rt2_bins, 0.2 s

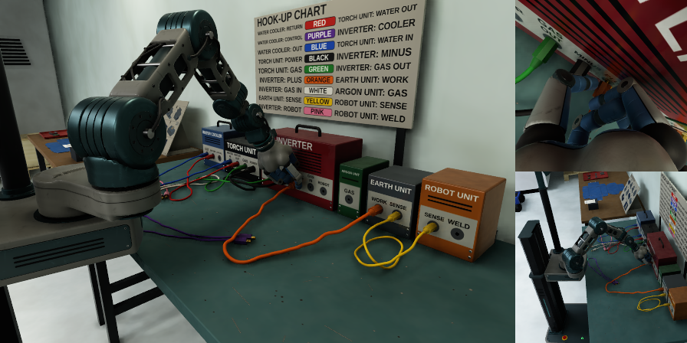R 643 98 64, 58 3 -81, 7 -100 1, 26, tips 0 -19 155, -12 0 130, 0 26 159, 23 0 97. Base. Camera 88 -726 391, 45 85 -28, 88 -47 -2

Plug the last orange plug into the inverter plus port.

0 128 128 128 128 128 128 210 128 128 129 128 128 128 128 126 127 128 128 128 128 128 128
